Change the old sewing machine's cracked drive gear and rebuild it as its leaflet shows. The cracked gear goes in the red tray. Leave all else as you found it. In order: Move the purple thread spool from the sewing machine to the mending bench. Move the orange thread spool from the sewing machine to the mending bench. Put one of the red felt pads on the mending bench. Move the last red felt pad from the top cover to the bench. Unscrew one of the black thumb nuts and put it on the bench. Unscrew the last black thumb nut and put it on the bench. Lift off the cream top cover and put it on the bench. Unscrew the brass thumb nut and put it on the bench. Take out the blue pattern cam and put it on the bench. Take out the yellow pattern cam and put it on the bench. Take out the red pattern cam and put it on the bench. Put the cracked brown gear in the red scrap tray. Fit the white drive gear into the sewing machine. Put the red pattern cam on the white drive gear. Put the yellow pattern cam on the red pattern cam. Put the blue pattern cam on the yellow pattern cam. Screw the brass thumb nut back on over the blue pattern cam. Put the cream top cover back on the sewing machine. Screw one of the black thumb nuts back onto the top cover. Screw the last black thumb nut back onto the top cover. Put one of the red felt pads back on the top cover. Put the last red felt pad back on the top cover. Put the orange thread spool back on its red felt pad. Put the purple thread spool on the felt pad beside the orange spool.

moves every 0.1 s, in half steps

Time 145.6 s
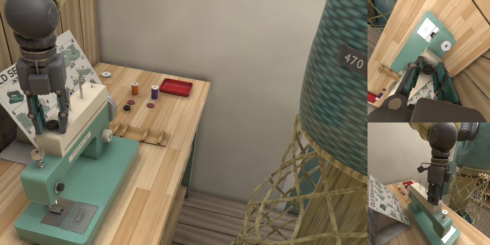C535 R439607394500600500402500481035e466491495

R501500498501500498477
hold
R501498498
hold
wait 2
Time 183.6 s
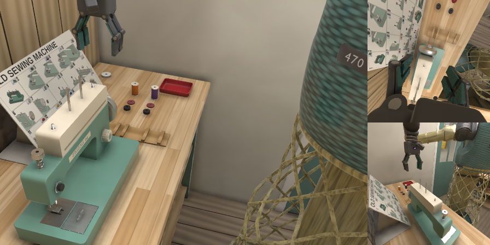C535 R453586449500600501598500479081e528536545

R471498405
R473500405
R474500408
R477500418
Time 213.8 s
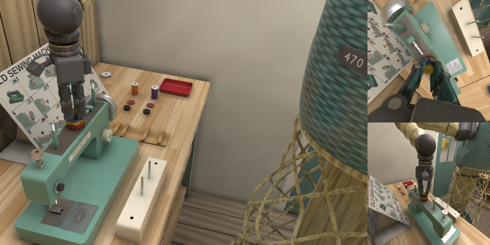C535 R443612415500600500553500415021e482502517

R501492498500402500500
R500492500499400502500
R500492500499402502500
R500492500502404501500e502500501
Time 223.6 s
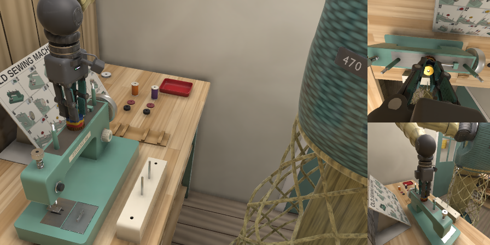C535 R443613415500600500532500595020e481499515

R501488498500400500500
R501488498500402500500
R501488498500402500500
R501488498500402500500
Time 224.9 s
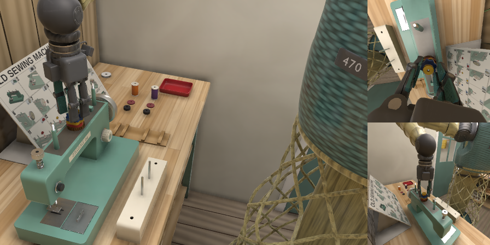C535 R444612415500600500425500566034e481498515

hold
R500500500500506500500
R500500500500542500500
R500500500500580500500
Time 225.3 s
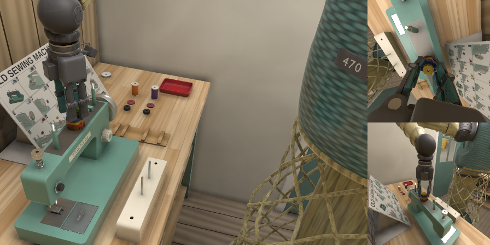C535 R443612415500600500441500581034e481498515

R503498499500596500500
R501498498500598500500
R501500498500598500500
R501500498500598500500e500510504
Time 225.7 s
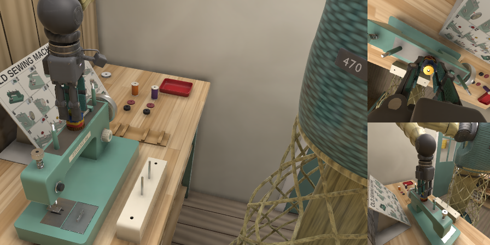C535 R443612415500600500512500599034e481498515

R503500499500598500500
R502500501500598500500
R500498500500596500500
R499498497500596500500
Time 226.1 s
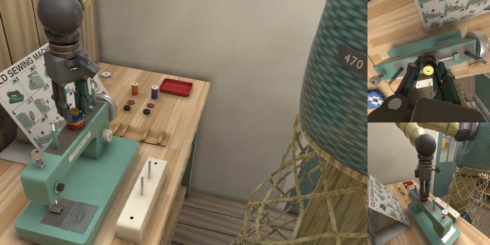C535 R443612415500600500576500564034e481500515

R501498498500598500500
R501498498500600500500e504510506
R501500498500598500500
R501500498500598500500
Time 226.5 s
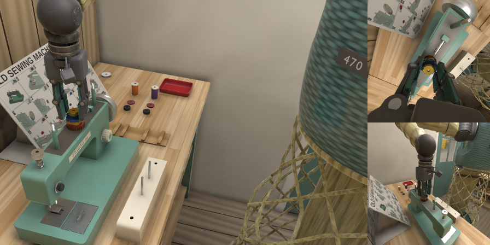C535 R443612415500600500600500494034e481501516

R501498498499598502500
R503498499499598502500
R502498501500598500500
R500498500500598500500
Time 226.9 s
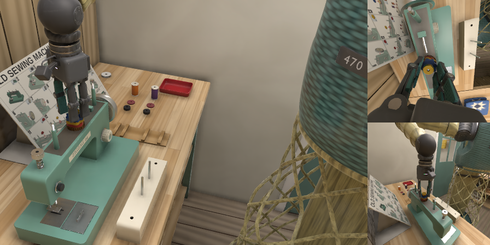C535 R443612415500600500568500427034e482502516

R501498498500598500500
R501500498500598500500e503510503
R500500500500598500500
R502498501500596500500
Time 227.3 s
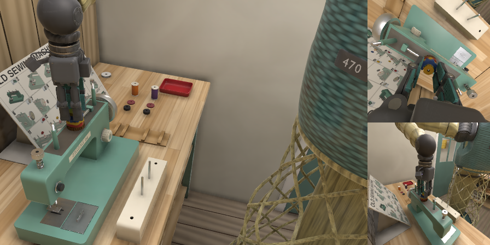C535 R443612415500600500500500400034e482503517

R501498498500596500500
R501500496500598500500
R501500498500598500500
R503500499500598500500
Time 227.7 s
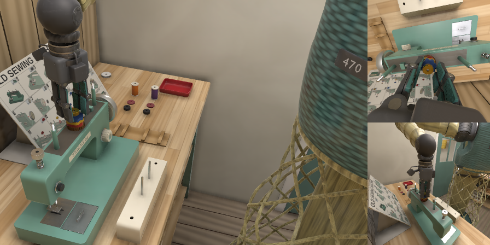C535 R443612415500600500432500427034e482503517

R503498499500598500500
R502498501500598500500e502510505
R502500501500598500500
R500502500500572500500
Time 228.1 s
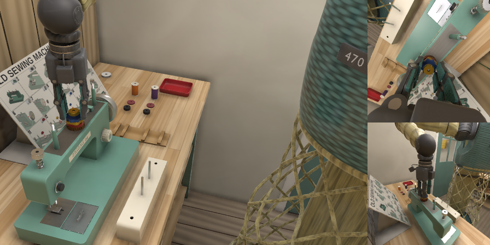C535 R444612415500600500400500491034e482505518

R501500498500532500500
hold
R501498498
R501494498
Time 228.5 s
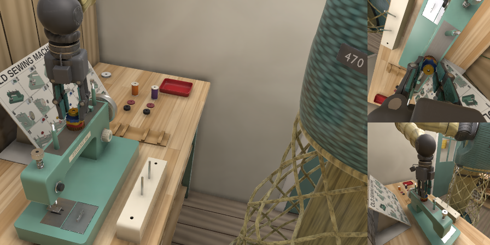C535 R444612415500600500400500499034e482505518

R500492500
R500494500
hold
R501498498501498503477
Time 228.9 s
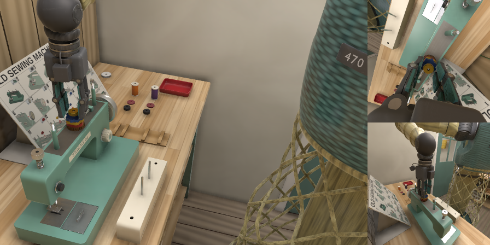C535 R443611415500600500400500498034e483505518

hold
R501500498500500500500
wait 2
R500500500
hold
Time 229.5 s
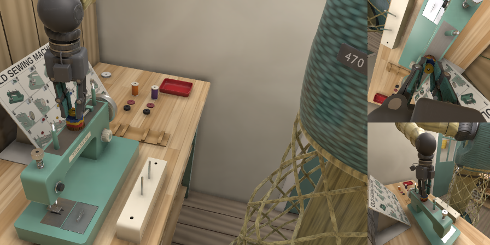C535 R444611415499600500400499498021e483505518

hold
R501496498
R501492498500492500500
R501492498500458500500
R501492498500422500500
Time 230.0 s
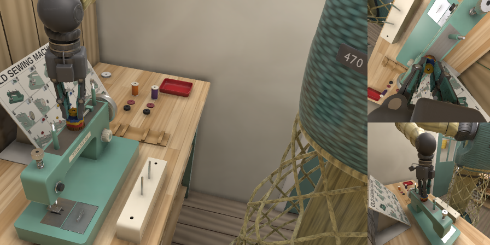C535 R443611415500600500403500476021e483505518

R500492500500406500500
R500492500500402500500
R500492500502402501500
R500492500502402501500
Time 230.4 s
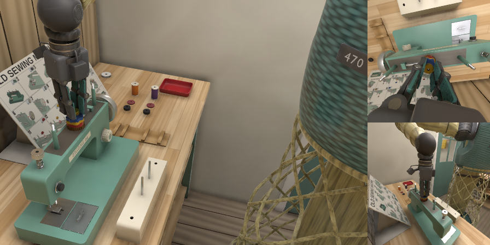C535 R443611415500600500446500416021e483503518

R500494500502400501500e500500500
R500494500502402501500
R500494500500402500500
R501494498500402500500
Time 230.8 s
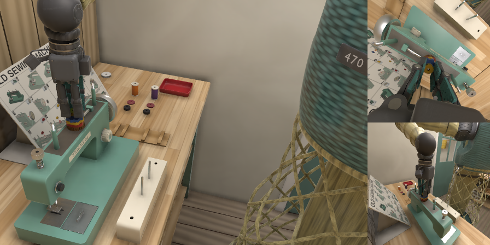C535 R443611415500600500518500402021e483503518

R501494498502402501500
R501494498502402501500
R501494498500402500500
R500494500500402500500e501500503
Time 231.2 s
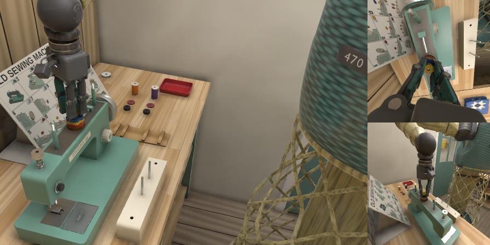C535 R443611415500600500580500441021e482501517

R500494500500402500500
R500494500500402500500
R500494500500402500500
R500494500500402500500
